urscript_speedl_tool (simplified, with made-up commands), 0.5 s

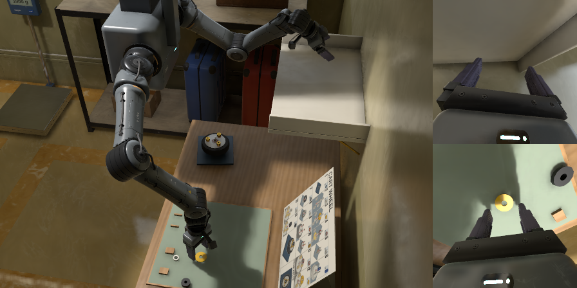R -87 1415 942, 0 100 0, -66 0 -75, 58. L 425 997 1600, 65 71 27, -5 -31 95, 94. Base. Camera 1459, -1 69 73, 100 2 0

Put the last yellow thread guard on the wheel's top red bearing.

right: speedl(in_tool([0.002, -0.001, 0.041, 0.00, 0.00, 0.00]), a=5)
right: rq_move(98)
left: speedl(in_tool([0.000, 0.000, 0.000, 0.00, 0.00, 0.00]), a=5)
left: rq_move(0)
set_base([0.000, 0.000, 0.000])
